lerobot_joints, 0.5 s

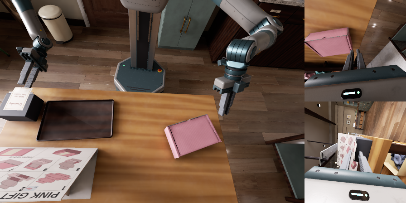R joints 10 75 -50 108 -73 -40 51, 619 -487 874, 99 10 -2, -2 0 -100, 30. L joints 63 61 -57 112 51 -91 68, 662 434 957, 48 21 -85, -41 91 0, 12. Torso joints 684. Base. Camera 919 86 1482, -44 5 -90, -10 99 11
{"right_j1.pos": 9.8, "right_j2.pos": 75.2, "right_j3.pos": -50.4, "right_j4.pos": 107.6, "right_j5.pos": -73.3, "right_j6.pos": -40.4, "right_j7.pos": 51.5, "right_grip.pos": 23, "left_j1.pos": 63.2, "left_j2.pos": 60.6, "left_j3.pos": -57.5, "left_j4.pos": 112.4, "left_j5.pos": 51.3, "left_j6.pos": -91.1, "left_j7.pos": 67.5, "left_grip.pos": 9, "t1.pos": 684.0, "forward.pos": 0.0, "left.pos": 0.0, "turn_left.pos": 0.0}

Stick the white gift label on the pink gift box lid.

{"right_j1.pos": 11.2, "right_j2.pos": 73.5, "right_j3.pos": -50.1, "right_j4.pos": 106.2, "right_j5.pos": -72.9, "right_j6.pos": -38.8, "right_j7.pos": 50.3, "right_grip.pos": 11, "left_j1.pos": 63.2, "left_j2.pos": 60.6, "left_j3.pos": -57.5, "left_j4.pos": 112.4, "left_j5.pos": 51.3, "left_j6.pos": -91.1, "left_j7.pos": 67.5, "left_grip.pos": 9, "t1.pos": 684.0, "forward.pos": -0.1, "left.pos": 0.0, "turn_left.pos": 0.0}
